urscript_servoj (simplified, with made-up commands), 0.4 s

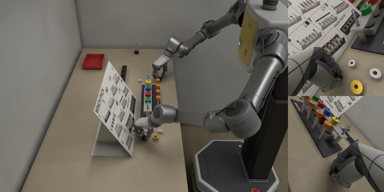R joints 15 52 -44 122 29 -57 30, 527 -230 22, 0 0 -100, 86 51 0, 11, tips 16 37 134, 26 64 135, 7 64 135, -11 47 60. L joints 44 67 -77 106 37 -30 44, 613 300 22, 0 0 -100, -87 50 0, 10, tips 16 -37 134, 26 -63 136, 6 -64 135, -11 -46 60. Torso joints 774. Base. Camera 582 1278 988, 3 -80 -59, -100 -3 0
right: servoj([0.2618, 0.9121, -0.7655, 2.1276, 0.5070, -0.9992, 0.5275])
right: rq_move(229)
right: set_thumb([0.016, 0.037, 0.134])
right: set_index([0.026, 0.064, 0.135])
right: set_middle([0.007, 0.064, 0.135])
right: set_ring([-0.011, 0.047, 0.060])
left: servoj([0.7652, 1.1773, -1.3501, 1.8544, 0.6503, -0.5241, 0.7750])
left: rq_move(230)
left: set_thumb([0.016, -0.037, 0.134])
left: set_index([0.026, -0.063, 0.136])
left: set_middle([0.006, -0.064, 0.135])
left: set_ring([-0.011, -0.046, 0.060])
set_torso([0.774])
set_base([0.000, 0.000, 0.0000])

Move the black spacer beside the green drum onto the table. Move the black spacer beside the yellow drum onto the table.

right: servoj([0.2594, 0.9067, -0.7677, 2.1216, 0.4999, -0.9964, 0.5272])
right: rq_move(222)
right: set_thumb([0.016, 0.035, 0.134])
right: set_index([0.026, 0.065, 0.135])
right: set_middle([0.007, 0.065, 0.135])
left: servoj([0.7566, 1.1710, -1.3455, 1.8491, 0.6366, -0.5255, 0.7803])
left: rq_move(222)
left: set_thumb([0.016, -0.035, 0.134])
left: set_index([0.026, -0.064, 0.136])
left: set_middle([0.006, -0.065, 0.135])
left: set_ring([-0.011, -0.045, 0.061])
